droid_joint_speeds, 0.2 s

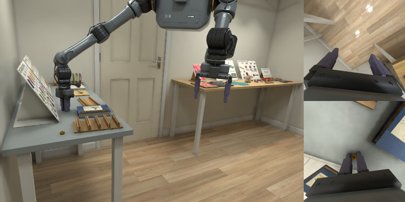R joints 29 44 -37 34 -57 -22 63, 415 -559 13, 0 0 -100, 15 99 0, 18. L joints 26 -4 8 80 -27 -107 20, 565 234 227, 0 0 -100, 0 100 0, 94. Torso joints 698. Base. Camera 1318 238 397, -92 -28 -27, -31 95 6

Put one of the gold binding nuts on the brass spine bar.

[-0.06, 0.07, 0.04, 0.18, -0.06, -0.04, 0.10, 1.00, 0.00, 0.00, 0.00, 0.00, 0.00, 0.00, 0.00, 0.00, 0.000, 0.000, 0.000, 0.00]
